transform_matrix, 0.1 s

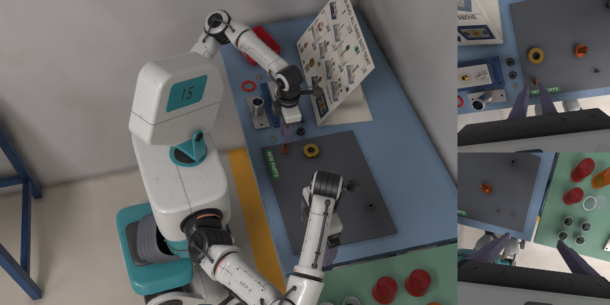R 320 -300 173, 0 0 -100, 0 -100 0, 128. L 400 101 94, 0 0 -100, -12 -99 0, 26. Base. Camera -43 -844 1425, 15 57 -81, 95 -32 -4
right matrix: 1.000 0.000 0.000 0.320 0.000 -1.000 0.000 -0.300 0.000 0.000 -1.000 0.173; gripper: 0.128
left matrix: 0.993 -0.118 0.000 0.400 -0.118 -0.993 0.002 0.101 0.000 -0.002 -1.000 0.094; gripper: 0.026
base: 0.000 0.000 0.000

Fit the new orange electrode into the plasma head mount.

right matrix: 1.000 0.000 0.000 0.319 0.000 -1.000 0.000 -0.300 0.000 0.000 -1.000 0.173
left matrix: 0.993 -0.118 0.000 0.400 -0.118 -0.993 0.000 0.101 0.000 0.000 -1.000 0.084
